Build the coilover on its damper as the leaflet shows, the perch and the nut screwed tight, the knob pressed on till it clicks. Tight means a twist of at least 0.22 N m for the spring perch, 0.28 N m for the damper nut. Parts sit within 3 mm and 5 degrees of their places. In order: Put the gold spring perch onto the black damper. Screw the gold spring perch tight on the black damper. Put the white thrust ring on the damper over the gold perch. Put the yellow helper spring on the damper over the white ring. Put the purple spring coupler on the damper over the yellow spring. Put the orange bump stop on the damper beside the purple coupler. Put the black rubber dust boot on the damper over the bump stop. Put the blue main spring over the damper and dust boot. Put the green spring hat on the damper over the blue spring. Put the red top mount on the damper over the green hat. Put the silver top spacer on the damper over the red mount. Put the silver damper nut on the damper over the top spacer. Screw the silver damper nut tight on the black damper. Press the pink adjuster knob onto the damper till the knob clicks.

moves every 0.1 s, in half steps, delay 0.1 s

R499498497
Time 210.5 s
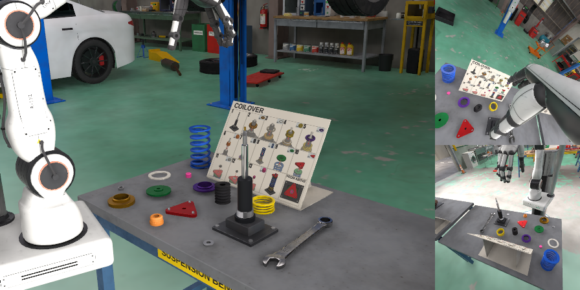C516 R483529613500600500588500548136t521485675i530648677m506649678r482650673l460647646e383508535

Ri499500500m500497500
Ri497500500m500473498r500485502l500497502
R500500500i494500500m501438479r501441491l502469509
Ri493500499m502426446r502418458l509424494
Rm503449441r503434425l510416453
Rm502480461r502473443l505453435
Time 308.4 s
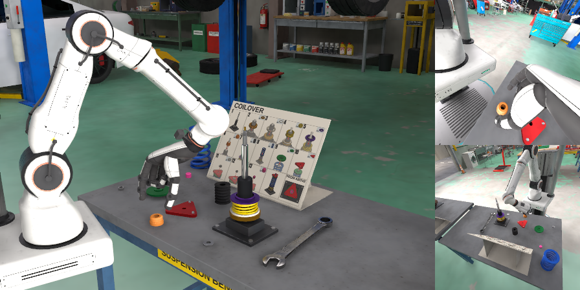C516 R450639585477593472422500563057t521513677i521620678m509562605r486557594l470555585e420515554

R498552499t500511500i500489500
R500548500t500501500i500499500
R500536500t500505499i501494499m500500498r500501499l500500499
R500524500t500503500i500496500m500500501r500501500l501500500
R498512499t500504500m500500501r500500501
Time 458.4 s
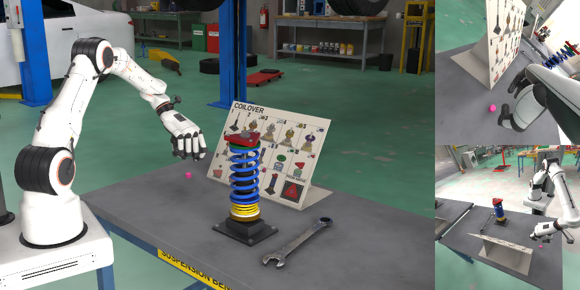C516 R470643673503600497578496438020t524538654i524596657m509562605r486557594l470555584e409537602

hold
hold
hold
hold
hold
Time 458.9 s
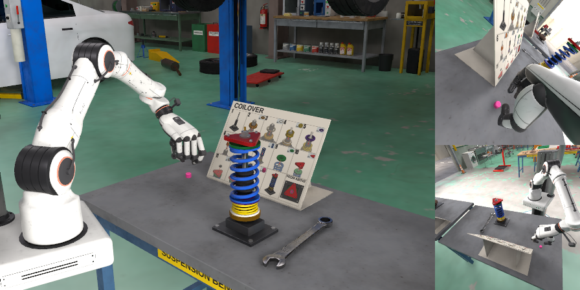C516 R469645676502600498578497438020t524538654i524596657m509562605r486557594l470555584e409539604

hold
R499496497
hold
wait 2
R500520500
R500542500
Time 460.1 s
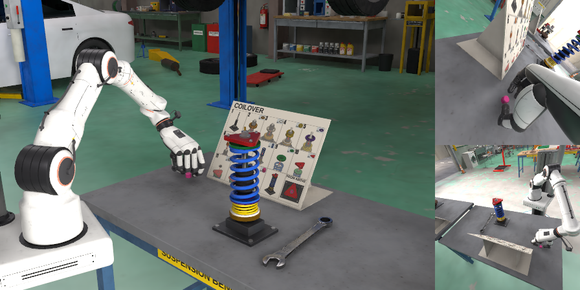C516 R468658676502600497578497438020t524538654i524596657m509562605r486557594l470555584e410544608

hold
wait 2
Rt500507500i500495500
hold
Ri500495500
Ri501495500
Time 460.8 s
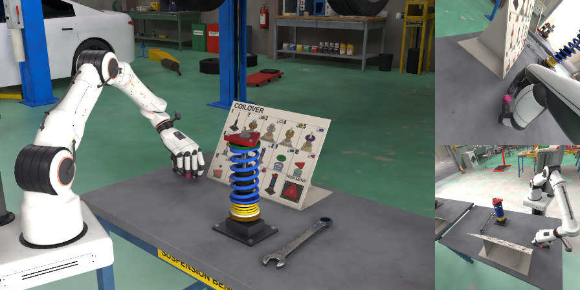C516 R468659676502600498578497438013t524543655i524592657m509562605r486557594l470555584e410545608

Ri500495500
Rt500501500i500495500
Rt500502500i500495500
Rt500503500i501494500
Rt501501499i501497498
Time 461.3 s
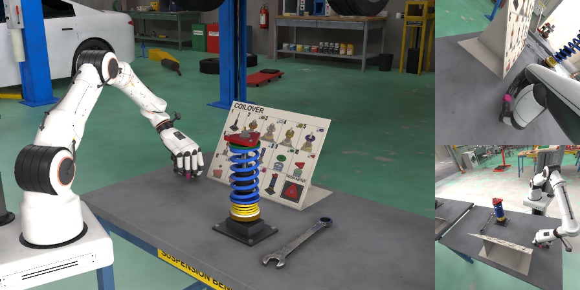C516 R468659676502600498578497438007t524545655i525586657m509562605r486557594l470555584e410545608

Rt501507497i501493496m500500497r500500496l500501498
Rt502513494i502488493m500499495l501500496
Rt501514494i502487493r500500496l501501496
Rt502515494i503486493m500500495r500500496l501501496
R499490497m500500495r500500496l501501497
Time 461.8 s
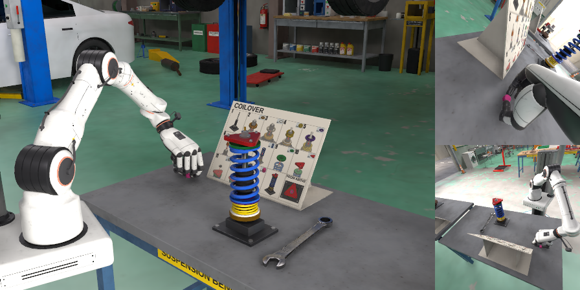C516 R468659676502600498578497438004t524547654i526583656m509561601r486557590l470556581e410545608

R499478497m500500496r499501496l500501497
R502460492m500500496r499501496l500501497
R508444481500496500500m500500496r500501496l500501497
R516428461500488500500m500500496r500501496l500501497
R527418435500480500500m500501497l500501497
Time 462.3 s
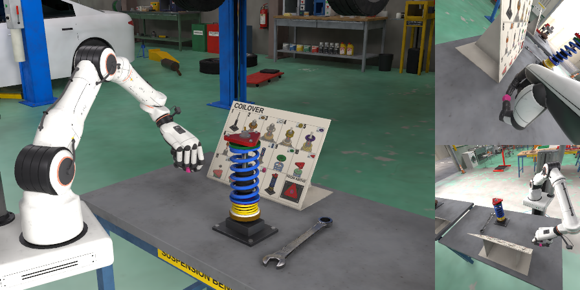C516 R469651675502600498579497439004t524547654i526583656m509562593r486558583l470558575e410540605

R534416418500476500500m500502498r499502498
R534420414500476500500
R535420412500476500500
R537418413498476499500m500501499r500502499
R536418415498476499500
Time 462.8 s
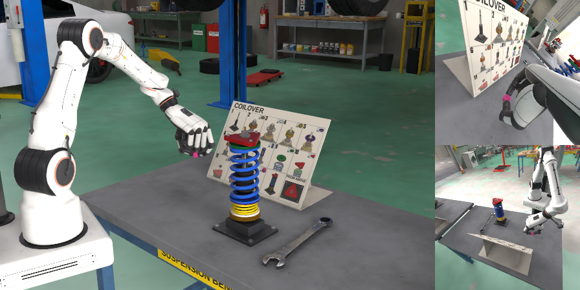C516 R478630654502600500590498457005t524547654i526583656m509563590r486560580l469559572e407520580

R535418417498476499500
R534418414498476499500
R533420416498474499500
R535418412499474497500
R538418411501476498500
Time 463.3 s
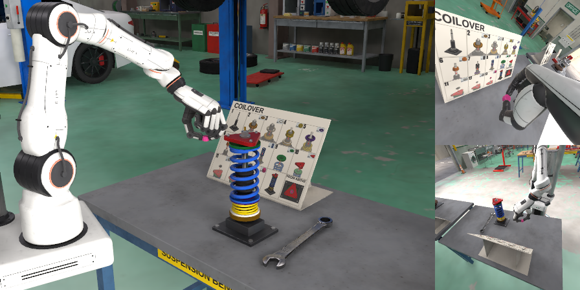C516 R488608632502600500598498481005t524547654i526583656m509564589r486561580l469559572e398510553

R540418411500476500500
R540418411498474499500
R541422409498474499500
R542430407498474499500
R542442402499474497500
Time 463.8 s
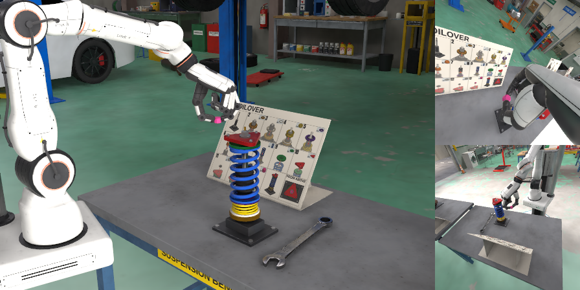C516 R498587608503600501600497505005t524547654i526583656m509564589r486561580l469559572e385508536

R540452399499474497500
R539466401498476499500
R543478401498476499500
R543490405498478499500
R537498422499482497500
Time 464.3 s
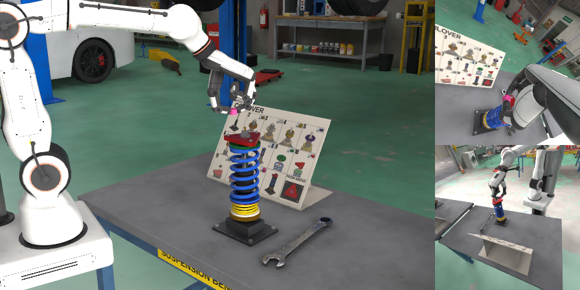C516 R510576582503600501596497529005t524547654i526583656m509564589r486561580l469559572e379509536

R526504442498486499500
R513504471
R503502490498498499500
Rt503515494i502487494
hold
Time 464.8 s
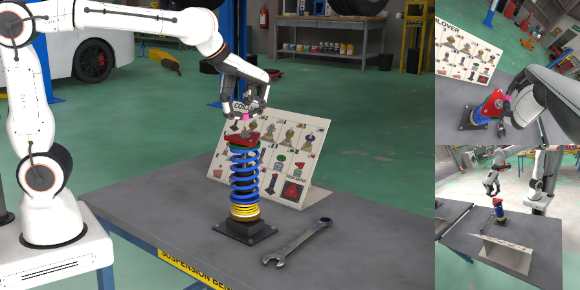C516 R516576569503600501592497539005t524547654i526583656m509564589r486561580l469559572e383508539

hold
hold
R499500502
R496500503
R497500501
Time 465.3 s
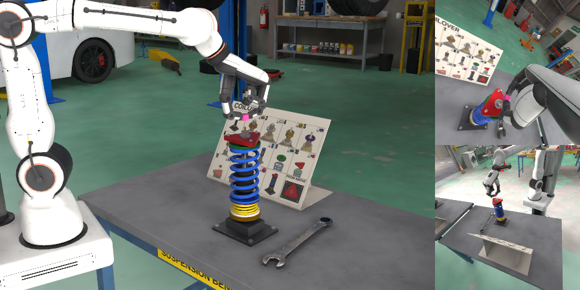C516 R516576570503600501592497539005t525547654i527583657m509564589r486561580l469559572e382508539

R498500499502500501500
R500500500
hold
R499504497
R500512496
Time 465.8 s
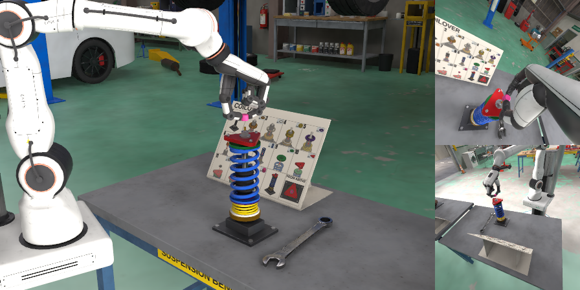C516 R515576570503600502592497539005t525547654i527583657m509564589r486561580l469559572e383508539

R500516496
R501514498
R501512498
R500512500
R498514499
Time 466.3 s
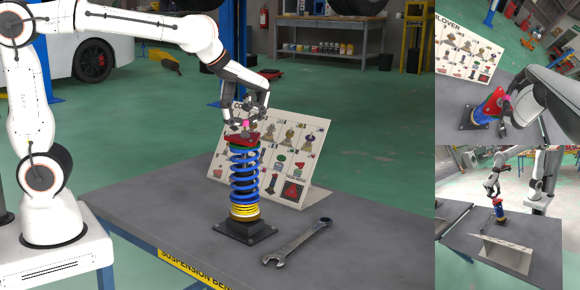C516 R516580569503600502592497539005t525547654i527583657m509564589r486561580l469559572e383508539

R498514499
R498514499
R498512499
R498508499
hold
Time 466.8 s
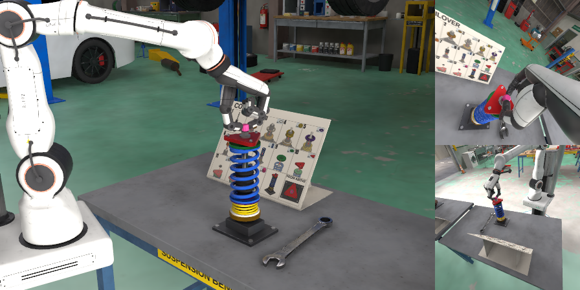C516 R516583569503600502592497539005t525548654i527583657m509564589r486561580l469559572e383508539

hold
R498508499
R498510499
hold
hold
R498506499
R498504499
R497502501
R497500501
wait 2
Rt502507497i501493497
Rt501500500i500499500
Rt500499500i500501500
R498500499t500498500i500501500
Rt500498500i500502500
Rt500497500i500502500
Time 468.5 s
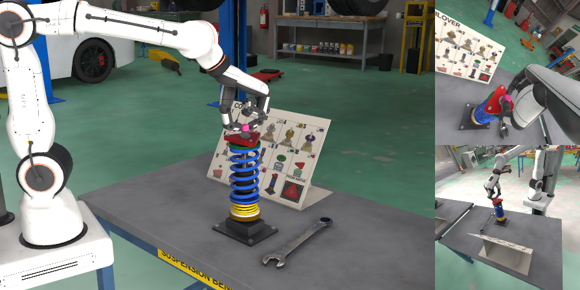C516 R516583569503600502592497539008t525545654i526586657m509564589r486561580l469559572e383508539

Rt499492500i498510499m500498506r500497504l501498504
Rt500495500m500497510r500498504l500498504
Rt500497500i499505499m500498511r500497509l501497505
Ri499500500m500500509r500499506l501498507
hold
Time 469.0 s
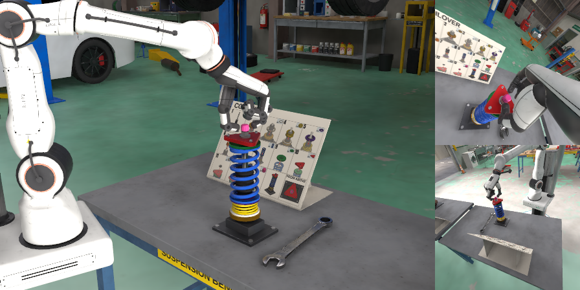C516 R515584569503600502592497539018t524539654i525595656m509561600r486558587l469556578e383508539

Rm499500503r500500503l500501504
Rr500500503l500500502
Rm500500501r500500503l500500502
Rr500500502
R498488499r500499502l501500501
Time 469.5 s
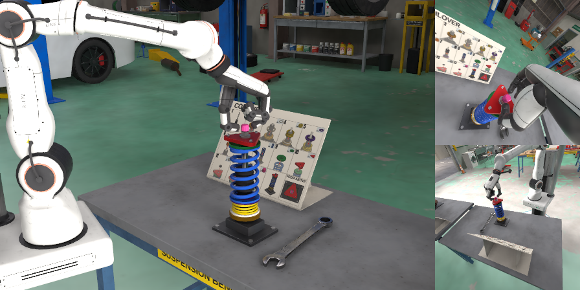C516 R516583569503600502592497539018t524539654i524595656m509561605r486558592l469555584e383508539

R500466500
R495446497
R489432492
R476424481
R463418467
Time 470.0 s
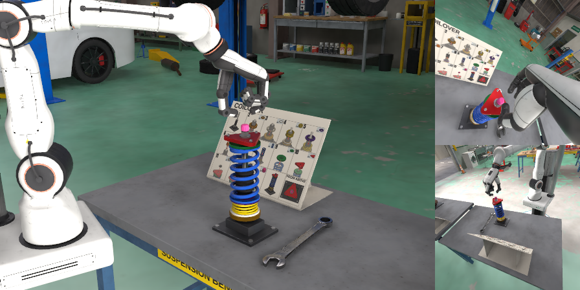C516 R514571568503600502592496539018t524539654i524595656m509562605r486557594l470555585e381508539

R453418460
R453422460
R461436466
R474456477
R487478486
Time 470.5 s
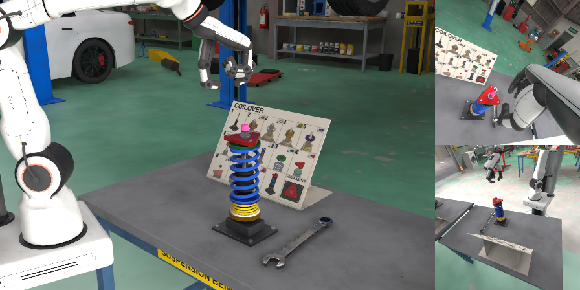C516 R503552559504600502592495539018t524539654i524595656m509562605r486557594l470555585e371510539

hold
hold
hold
hold
hold
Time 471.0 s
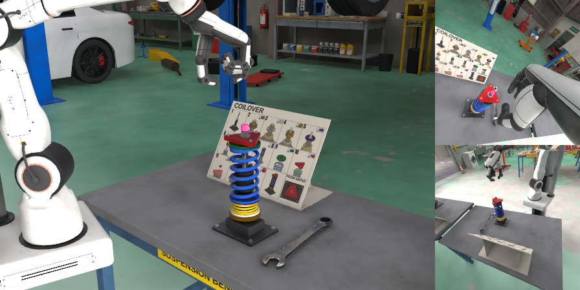C516 R502550558503600502592497539018t524539654i524595656m509562605r486557594l470555585e371510540

hold
hold
hold
hold
hold
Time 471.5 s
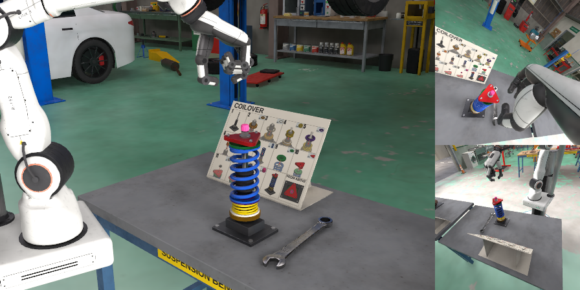C516 R502550558503600502592497539018t524539654i524595656m509562605r486557594l470555585e371510540

hold
hold
hold
hold
hold
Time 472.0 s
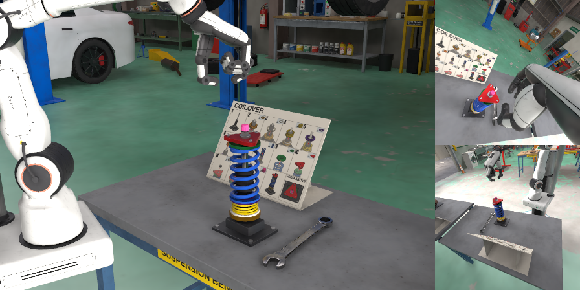C516 R502550558503600502592497539018t524539654i524595656m509562605r486557594l470555585e371510540

done
